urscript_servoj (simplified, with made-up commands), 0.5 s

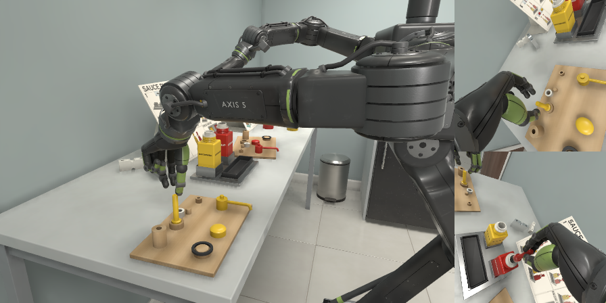R joints 111 37 -107 100 87 -46 29, 536 -66 224, 6 3 -100, 77 64 6, 2, tips 15 38 124, 24 54 125, 6 57 125, -10 42 56, -22 42 51. L joints 77 72 -81 92 102 -52 -27, 508 361 109, 0 0 -100, -76 65 0, 31, tips 15 -24 124, 24 -70 126, 6 -70 126, -10 -40 66, -21 -39 59. Torso joints 453. Base. Camera 232 896 372, 27 -91 -31, -96 -29 0
right: servoj([1.9397, 0.6450, -1.8652, 1.7534, 1.5131, -0.8073, 0.5056])
right: rq_move(248)
right: set_thumb([0.015, 0.038, 0.124])
right: set_index([0.024, 0.054, 0.125])
right: set_middle([0.006, 0.057, 0.125])
right: set_ring([-0.010, 0.042, 0.056])
right: set_little([-0.022, 0.042, 0.051])
left: servoj([1.3371, 1.2647, -1.4192, 1.6002, 1.7814, -0.9031, -0.4798])
left: rq_move(171)
left: set_thumb([0.015, -0.024, 0.124])
left: set_index([0.024, -0.070, 0.126])
left: set_middle([0.006, -0.070, 0.126])
left: set_ring([-0.010, -0.040, 0.066])
left: set_little([-0.021, -0.039, 0.059])
set_torso([0.453])
set_base([0.000, 0.000, 0.0000])

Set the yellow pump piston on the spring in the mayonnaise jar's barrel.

right: servoj([1.9208, 0.6455, -1.8735, 1.7606, 1.4832, -0.7917, 0.5224])
right: rq_move(255)
right: set_thumb([0.016, 0.047, 0.121])
right: set_index([0.022, 0.049, 0.123])
right: set_middle([0.006, 0.053, 0.123])
right: set_little([-0.021, 0.042, 0.051])
left: servoj([1.2986, 1.2690, -1.4266, 1.6000, 1.7817, -0.8617, -0.4990])
left: rq_move(179)
left: set_thumb([0.015, -0.025, 0.123])
left: set_index([0.024, -0.067, 0.125])
left: set_middle([0.006, -0.068, 0.125])
